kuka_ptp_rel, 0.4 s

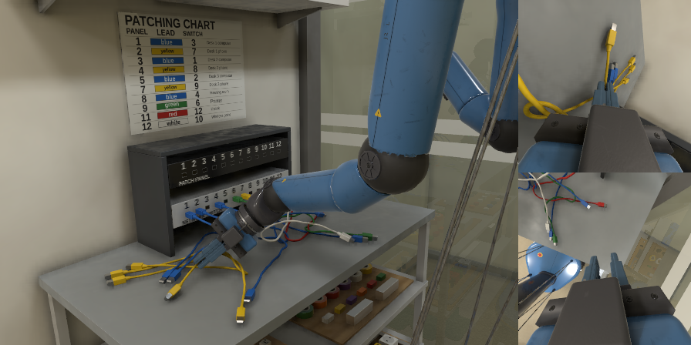R joints 33 -7 137 17 -111 -61, 386 -340 267, 39 7 -92, 56 -81 17, 24. L joints -15 2 72 -54 -58 165, 534 248 40, 55 55 -63, 55 32 77, 4. Torso joints 800. Base. Camera -139 761 437, 67 -70 -24, -73 -69 -4

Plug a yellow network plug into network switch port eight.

L: PTP_REL {A1 0.01, A2 0.08, A3 -0.19, A4 -0.09, A5 0.06, A6 0.12}
L: GRIP(23.6)
